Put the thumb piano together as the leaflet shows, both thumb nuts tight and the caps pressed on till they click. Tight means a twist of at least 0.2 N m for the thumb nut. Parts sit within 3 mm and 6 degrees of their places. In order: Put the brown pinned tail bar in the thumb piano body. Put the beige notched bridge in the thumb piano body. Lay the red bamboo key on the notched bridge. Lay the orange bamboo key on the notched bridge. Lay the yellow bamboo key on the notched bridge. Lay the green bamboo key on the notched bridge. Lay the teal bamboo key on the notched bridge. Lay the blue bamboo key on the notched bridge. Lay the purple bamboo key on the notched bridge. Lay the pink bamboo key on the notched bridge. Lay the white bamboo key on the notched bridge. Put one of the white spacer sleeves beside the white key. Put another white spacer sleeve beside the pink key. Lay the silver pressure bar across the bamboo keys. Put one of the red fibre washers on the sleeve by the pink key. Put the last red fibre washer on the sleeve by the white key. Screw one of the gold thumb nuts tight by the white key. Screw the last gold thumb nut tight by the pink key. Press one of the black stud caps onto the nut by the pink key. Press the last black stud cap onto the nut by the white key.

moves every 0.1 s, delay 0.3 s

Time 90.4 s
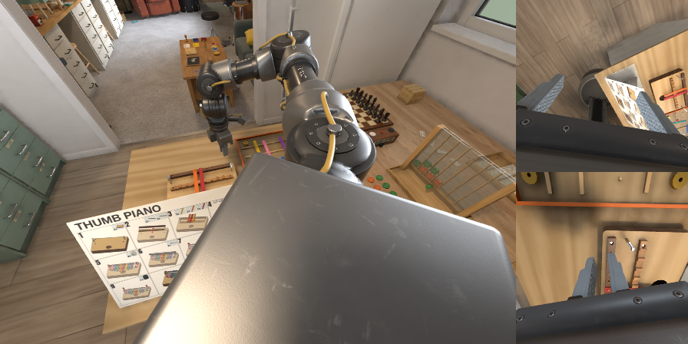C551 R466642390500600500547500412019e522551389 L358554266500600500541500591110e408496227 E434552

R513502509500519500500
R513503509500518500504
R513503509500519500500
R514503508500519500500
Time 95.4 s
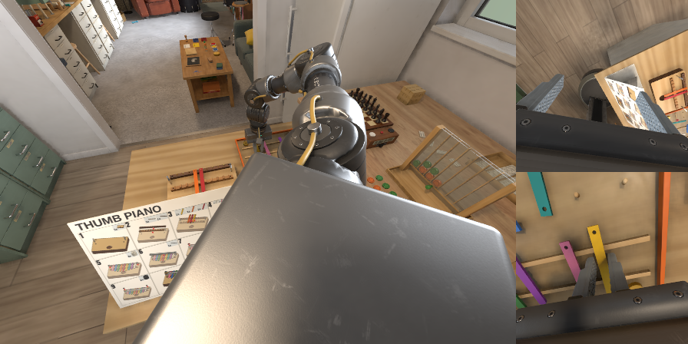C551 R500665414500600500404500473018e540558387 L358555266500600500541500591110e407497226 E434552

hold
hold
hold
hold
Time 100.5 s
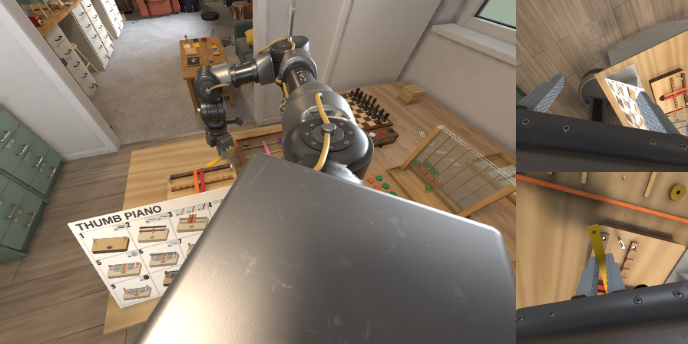C551 R464642384500600500569500428013e521554389 L358555266500600500541500591110e407497226 E434552

R492500491500482500500
R491500491500482500500
R491500490500482500500
R491500490500481500500
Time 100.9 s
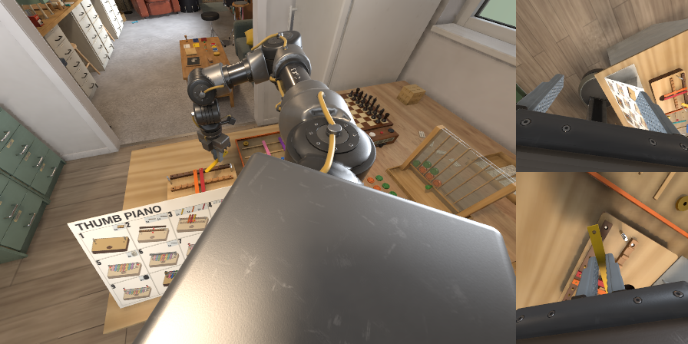C551 R460642381500600500586500448013e516552389 L358555266500600500541500591110e407497226 E434552

R492499490500482500500
R491500490500482500500
R491501490500482500500
R491502491500482500500
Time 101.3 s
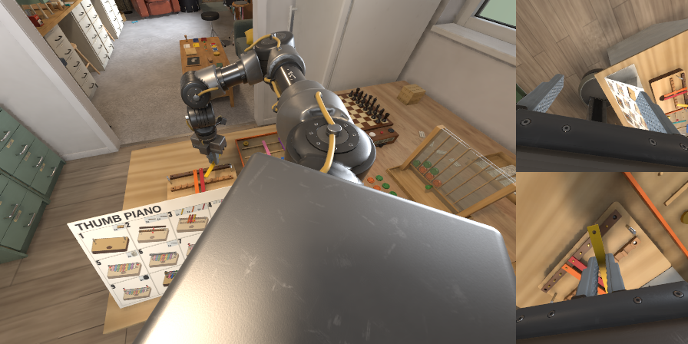C551 R457642377500600500596500473013e512552388 L358555266500600500541500591110e407497226 E434552

R491502491500482500500
R491504491500481500500
R491507491500482500500
R493514493500486500500e486503497
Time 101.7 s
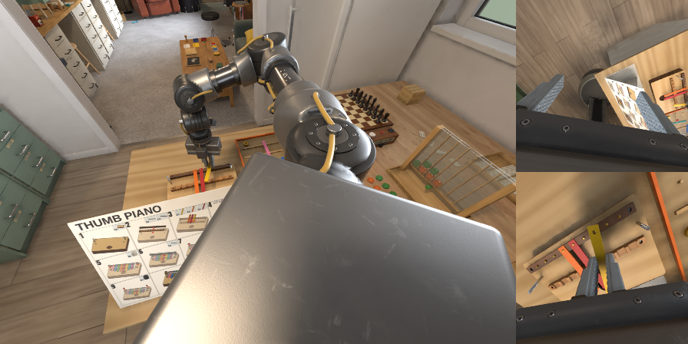C551 R453642373500600500600500499013e508552388 L358555266500600500541500591110e407497226 E434552

R495520495500490500500e488506497
R497520498500495500500
R499517499
R500509500
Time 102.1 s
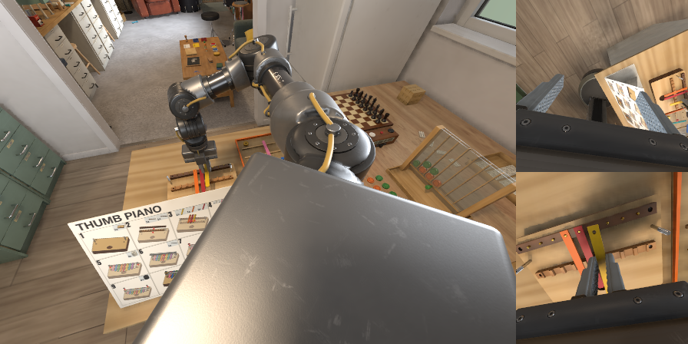C551 R450647369501600500597499522013e502554387 L358555266500600500541500591110e407497226 E434552

hold
hold
hold
R500500500
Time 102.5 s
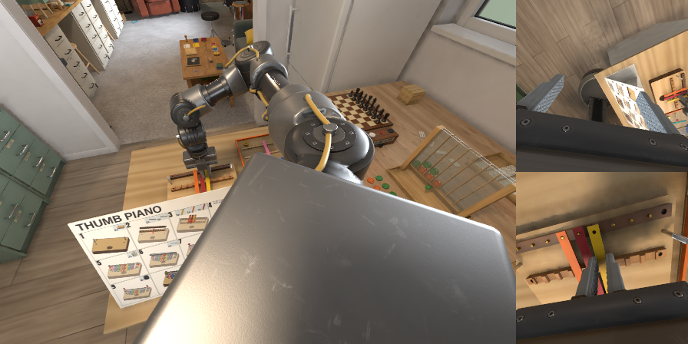C551 R449653369501600500597499525013e500557386 L358555266500600500541500591110e407497226 E434552

R500500500500499500500
hold
hold
R501501500
R501502500500501500500
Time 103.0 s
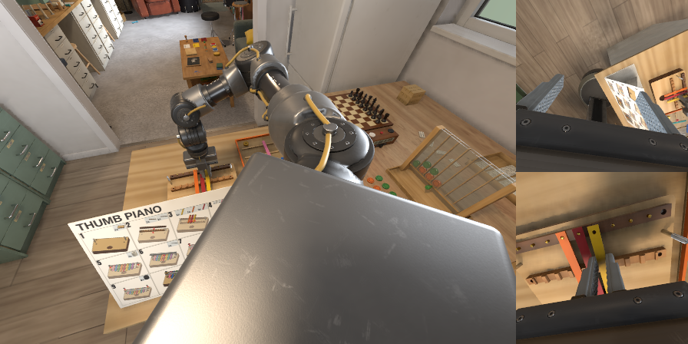C551 R449653369500600500597500525013e500557386 L358555266500600500541500591110e407497226 E434552

R501502500
R500501500
hold
R500500500
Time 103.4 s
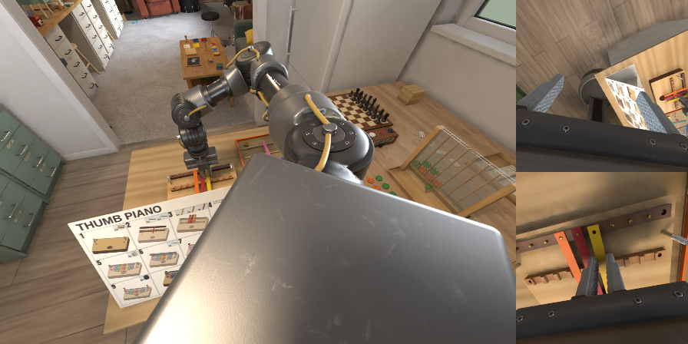C551 R449653369501600500597499525013e500557386 L358555266500600500541500591110e407497226 E434552

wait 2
R500500500
R500501500
R500502500
R500502500
R500502500
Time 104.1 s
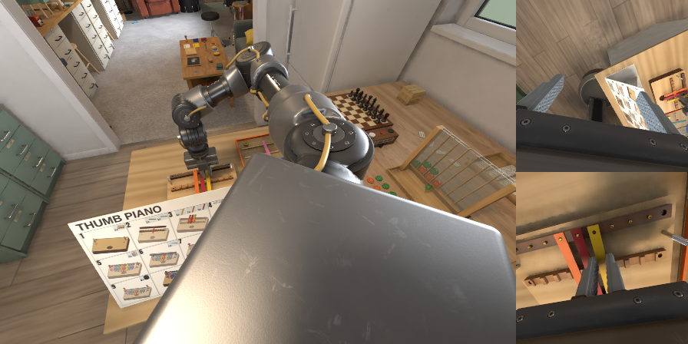C551 R449654369500600500597500525013e500557386 L358555266500600500541500591110e407497226 E434552

R500502500
hold
R500501499
hold
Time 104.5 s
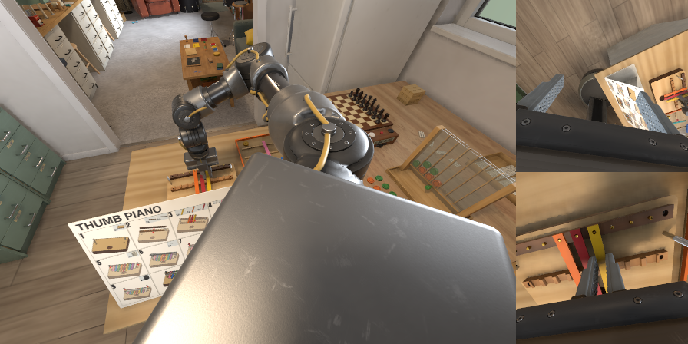C551 R449655369500600500597500525013e500558386 L358555266500600500541500591110e407497226 E434552

hold
hold
R501500500500500500515
R501500500500500500506
hold
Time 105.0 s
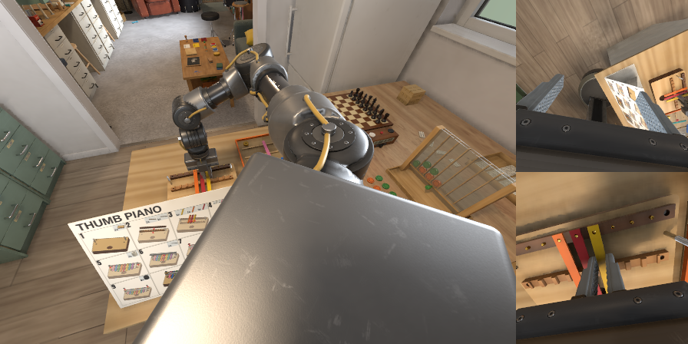C551 R449655369500600500597500525013e500558386 L358555266500600500541500591110e407497226 E434552

R500500500
hold
hold
hold
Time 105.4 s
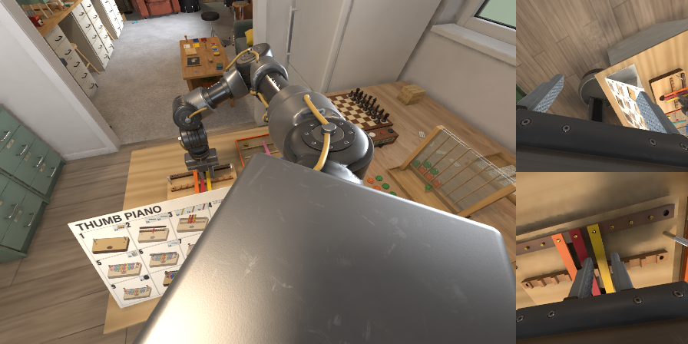C551 R449655369500600500597500525019e500558386 L358555266500600500541500591110e407497226 E434552

hold
R500494500
R500488499
R500485499
R500486499
R499488499
R499491500
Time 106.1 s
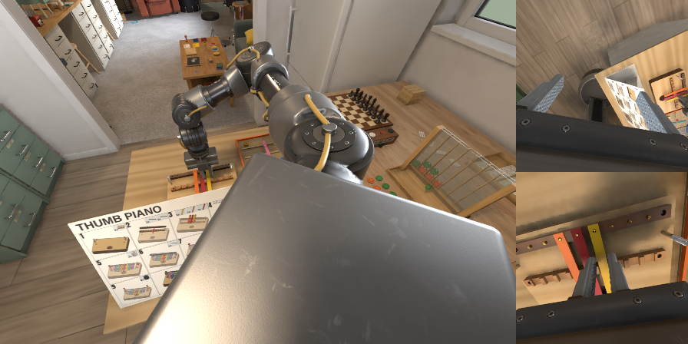C551 R449653369500600500597500525019e501557386 L358555266500600500541500591110e407497226 E434552

hold
hold
hold
R504497503500504500500
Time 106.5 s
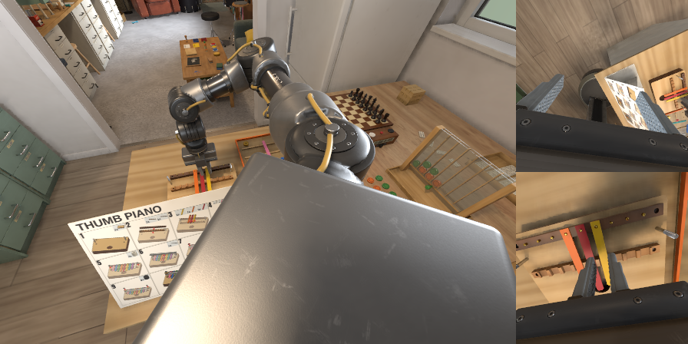C551 R449648369500600500597500525019e501555387 L358555266500600500541500591110e407497226 E434552

R507493508500509500500
R512490512500514501500
R515489514500517500500
R517490515500519500500
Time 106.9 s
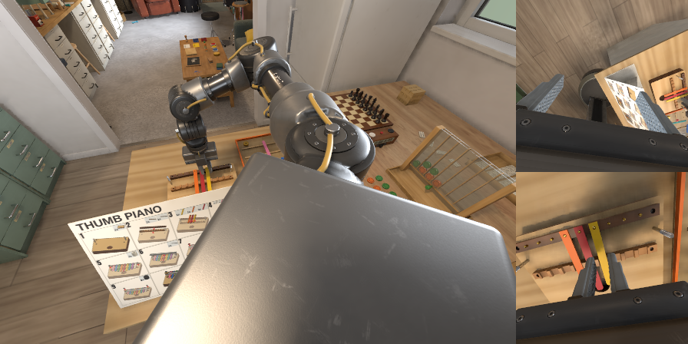C551 R450647370500600500597499523019e502554387 L358555266500600500541500591110e407497226 E434552

R516492515500519500500
R516494514500519500500
R517496513500519500500
R517498513500519500500
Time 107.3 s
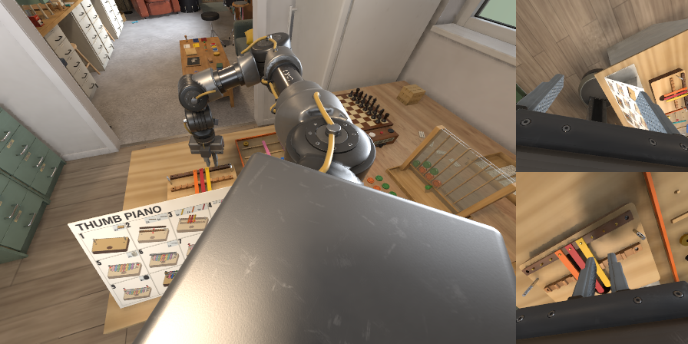C551 R456643376500600500600500496019e510552388 L358555266500600500541500591110e407497226 E434552

R517500513500519500500
R517501513500519500500
R517501512500519500500
R517501512500519500500
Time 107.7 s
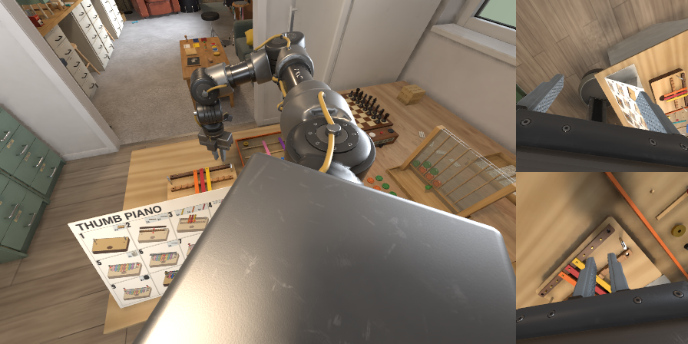C551 R463641382500600500595500469019e519552389 L358555266500600500541500591110e407497226 E434552

R517501512500519500500
R518501512500519500500
R518500512500519500500
R518501513500519500500
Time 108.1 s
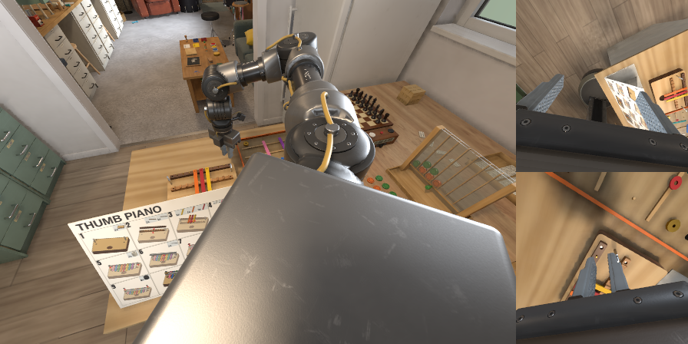C551 R470642387500600500583500444019e526552389 L358555266500600500541500591110e407497226 E434552

R517502513500519500500
R517502512500519500500
R517501512500519500500
R517501512500519500500
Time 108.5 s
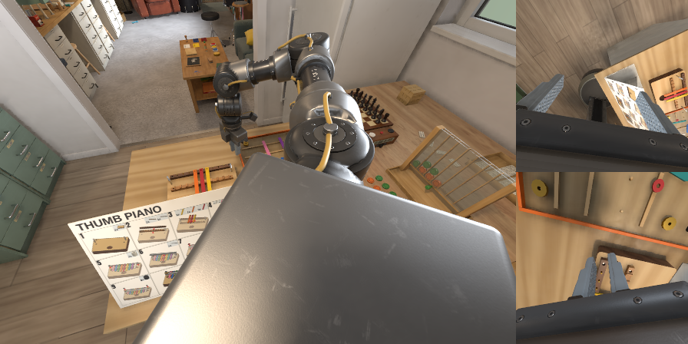C551 R478642392500600500564500423019e533552388 L358555266500600500541500591110e407497226 E434552

R518501512500519500500
R519502511500519500500
R520502511500519499504
R520503511500518500500
